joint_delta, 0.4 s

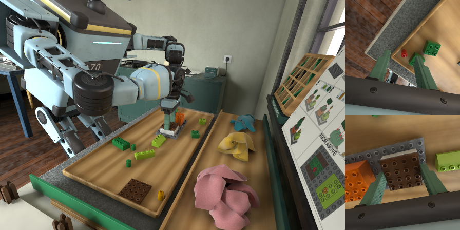R joints 95 14 -78 92 67 -96 71, 482 -16 48, 0 0 -100, 6 -100 0, 63. L joints 121 67 -106 133 82 -80 92, 371 286 94, 0 0 -100, 44 -90 0, 44. Torso joints 391. Base. Camera 721 -639 373, -32 86 -39, 93 37 7

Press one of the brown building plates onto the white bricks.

R492498493490493510495490 L501499501498502500498500 B500500500
